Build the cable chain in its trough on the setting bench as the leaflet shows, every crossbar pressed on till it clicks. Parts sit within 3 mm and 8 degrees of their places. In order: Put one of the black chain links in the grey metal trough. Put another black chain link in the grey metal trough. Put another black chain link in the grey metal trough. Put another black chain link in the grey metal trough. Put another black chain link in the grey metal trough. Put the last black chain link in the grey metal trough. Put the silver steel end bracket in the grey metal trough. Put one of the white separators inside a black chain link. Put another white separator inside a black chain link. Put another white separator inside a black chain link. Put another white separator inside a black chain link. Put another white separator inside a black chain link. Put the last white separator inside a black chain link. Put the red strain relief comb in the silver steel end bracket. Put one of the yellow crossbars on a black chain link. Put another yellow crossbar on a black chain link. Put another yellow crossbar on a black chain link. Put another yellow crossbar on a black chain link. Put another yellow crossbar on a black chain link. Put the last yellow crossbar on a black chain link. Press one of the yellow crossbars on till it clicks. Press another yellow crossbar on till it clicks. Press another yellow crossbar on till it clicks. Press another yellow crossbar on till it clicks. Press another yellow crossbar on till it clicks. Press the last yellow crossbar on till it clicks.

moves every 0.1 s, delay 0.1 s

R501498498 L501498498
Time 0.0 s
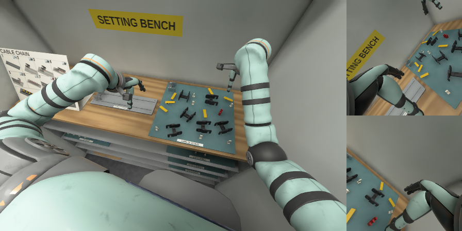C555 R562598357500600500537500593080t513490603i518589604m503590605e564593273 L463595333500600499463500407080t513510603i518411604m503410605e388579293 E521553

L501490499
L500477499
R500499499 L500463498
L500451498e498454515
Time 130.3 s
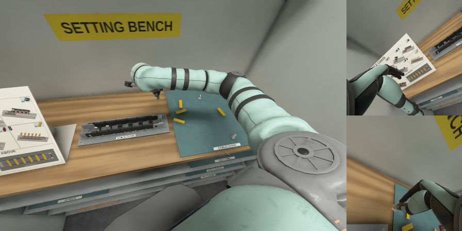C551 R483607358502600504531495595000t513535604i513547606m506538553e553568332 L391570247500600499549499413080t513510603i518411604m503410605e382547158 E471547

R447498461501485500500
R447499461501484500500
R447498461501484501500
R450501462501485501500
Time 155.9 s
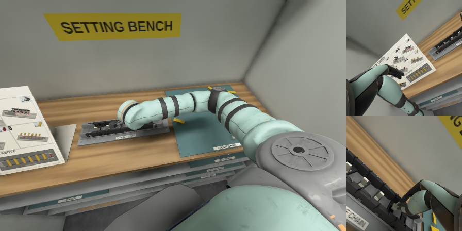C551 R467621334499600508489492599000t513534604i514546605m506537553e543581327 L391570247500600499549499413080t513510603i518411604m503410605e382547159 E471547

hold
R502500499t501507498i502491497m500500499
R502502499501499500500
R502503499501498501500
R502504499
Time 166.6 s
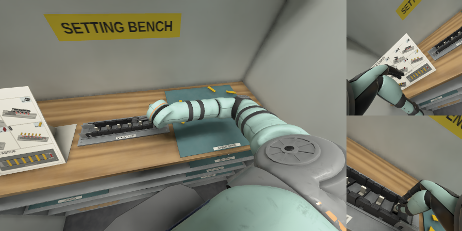C551 R479622337475597505496494600000t513532605i515544606m505538553e565586323 L391570248500600499549499413080t513510603i518411604m503410605e382547159 E471547

R501503499
R501503499
R501503500
R501503500
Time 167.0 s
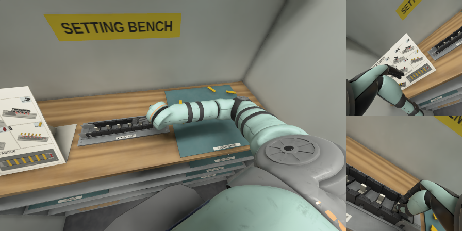C551 R479624337475597505496494600000t514532604i515544606m505538553e565587323 L391570248500600499549499413080t513510603i518411604m503410605e382547159 E471547

R501499500
hold
hold
R501498499
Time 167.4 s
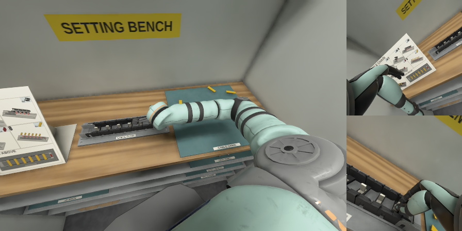C551 R479624337475597505496494600000t515532604i515544606m505538553e565587323 L391570248500600499549499413080t513510603i518411604m503410605e382547159 E471547

hold
hold
hold
R501500500
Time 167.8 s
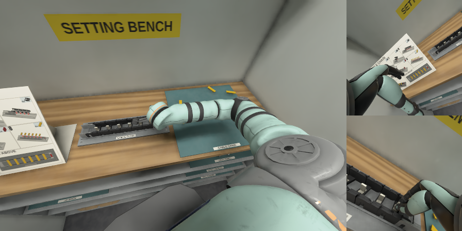C551 R479624337475597505496494600000t515532604i515544606m505538553e565587323 L391570248500600499549499413080t513510603i518411604m503410605e382547159 E471547

R502501500
R502500499
hold
Rt500508498
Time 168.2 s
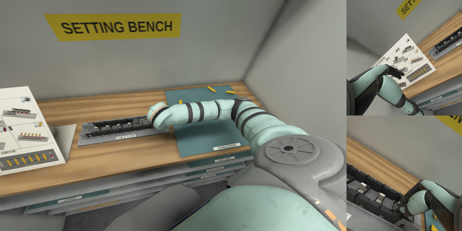C551 R479624337475597505496494600000t515532604i515544606m505538553e565587323 L391570248500600499549499413080t513510603i518411604m503410605e382547159 E471547

hold
hold
R501498499
R501495499
R501495500500500496500
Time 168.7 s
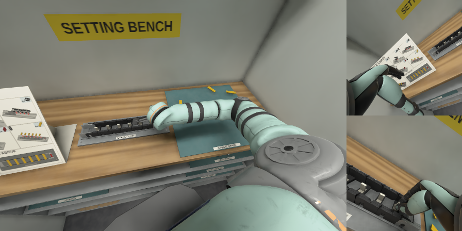C551 R479624336475597505496494600000t514532605i515544606m505538553e565587323 L391570248500600499549499413080t513510603i518411604m503410605e382547159 E471547

R500497500501500492500
R499499500501500493500
R500501500
R501502499
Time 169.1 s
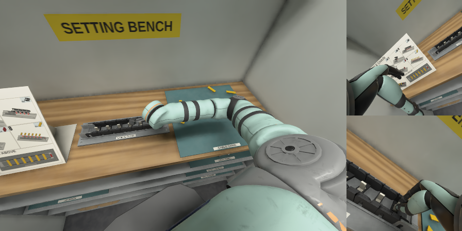C551 R479624337484599505496494600000t514532605i515544606m505538553e561587323 L391570248500600499549499413080t513510603i518411604m503410605e382547159 E471547

R502503499
R502503500
R501502500
R501501499
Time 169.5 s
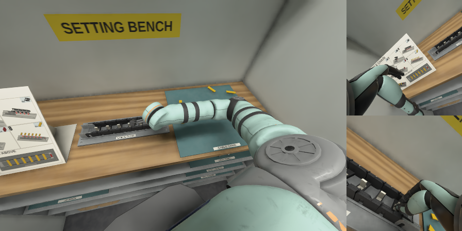C551 R479626337484598505496494600000t514532605i515544606m505538553e561588323 L391570248500600499549499413080t513510603i518411604m503410605e382547159 E471547

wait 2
R501500500t500507497i500492497
Rt500503499i500497499
R501499499t500499500i501500500
Ri500501500
Rt500498500i500502500
R501499500t500498500i500502500
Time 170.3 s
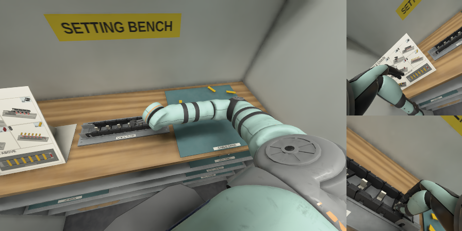C551 R479626337484598505496494600000t514531605i514546606m505538553e561588323 L391570248500600499549499413080t513510603i518411604m503410605e382547159 E471547

R501497500t500496500i500503500
R501494499t500498500i500503500m500500501
R501484499t499500500i499502500m500499505
R502474501m500500505
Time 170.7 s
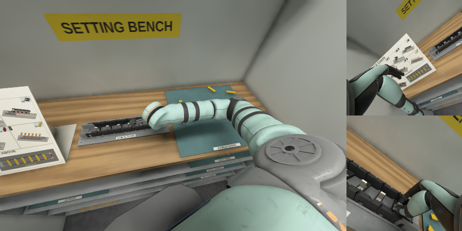C551 R479622337483598505496494600002t514528605i514549606m505537554e561587324 L391570248500600499549499413080t513510603i518411604m503410605e382547159 E471547

R509469510500498500500m500500505
R519469521500497500500
R530480534500496500500m500499504
R539493545499495499500
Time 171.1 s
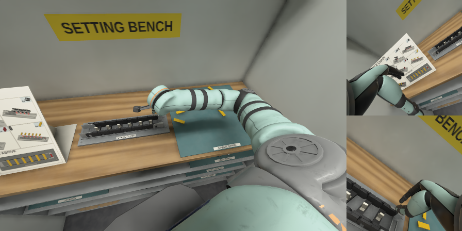C551 R487611346483599505491494599001t513529605i514549606m505537560e571578326 L391570248500600499549499413080t513510603i518411604m503410605e383547159 E471547

R543498549499494499500m500500503e545477491
R543498550500493499500e539477490
R543498549501491499500e533479489
R544499547500488499500
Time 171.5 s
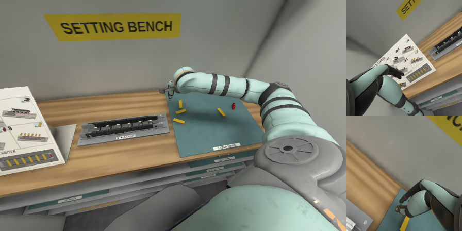C551 R505611368485599502480495598001t513529605i514549606m505537562e588568321 L391570247500600499549499413080t513510603i518411604m503410605e382547158 E471547

R548499543500486499500
R552499537501485499500
R557499526501482498500
R561499516500480497500
